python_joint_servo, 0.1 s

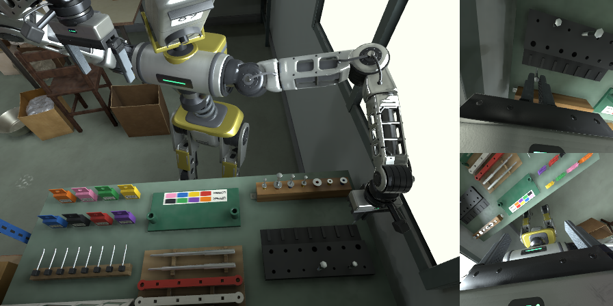R joints 137 20 -77 88 -41 115 -94, 274 -51 544, 0 0 -100, 0 -100 0, 110. L joints 42 109 -66 92 104 -68 5, 253 607 158, 0 1 -100, 37 -93 0, 10. Torso joints 450. Base. Camera 634 390 881, -54 -24 -81, -33 94 -6
right.servo_j([2.398, 0.343, -1.337, 1.534, -0.723, 2.008, -1.649])
right.gripper.move(0.110)
left.servo_j([0.735, 1.911, -1.150, 1.609, 1.820, -1.186, 0.087])
left.gripper.move(0.010)
torso.move(0.450)
base.move(0.000, 0.000, 0.000)

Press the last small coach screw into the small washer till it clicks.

left.servo_j([0.744, 2.034, -1.233, 1.770, 1.847, -1.102, 0.117])
left.gripper.move(0.000)
